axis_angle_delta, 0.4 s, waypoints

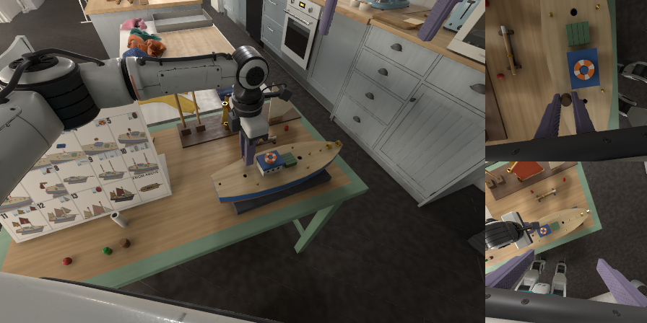R 501 -121 474, 0 0 -100, 0 -100 0, 128. L 516 62 134, 0 0 -100, -86 -52 0, 22. Base. Head 9 51. Camera 145 13 572, 62 10 -77, 16 -99 0

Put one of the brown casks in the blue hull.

right position: -0.1 0.0 -0.1
left position: 0.0 0.0 -0.5; rotation: -0.28 0.18 0.94 0.8; gripper: 1.8
base: 0.0 0.0 0.0
